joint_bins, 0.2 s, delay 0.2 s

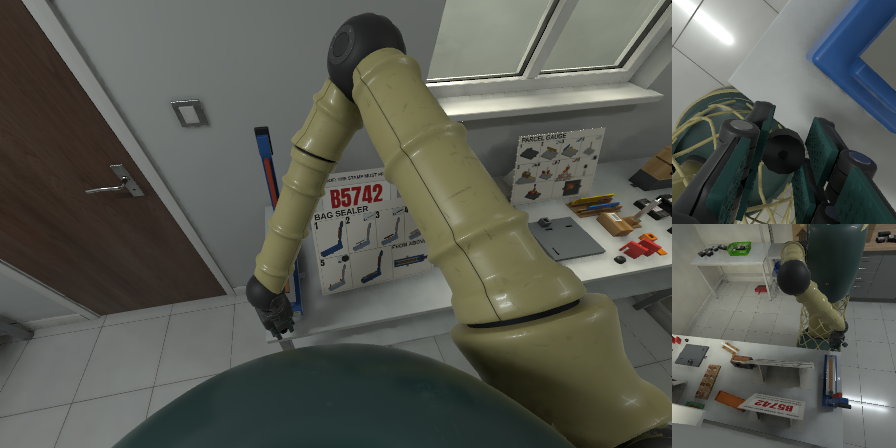R joints 112 -10 39 124 -102 -33 103, 418 110 79, 0 0 -100, 44 -90 0, 25. Torso joints 804. Base. Head -8 49. Camera 127 -11 849, 65 -9 -76, -13 -99 0

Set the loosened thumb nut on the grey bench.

119 128 125 120 126 127 145 39 128 128 128 128 128 128
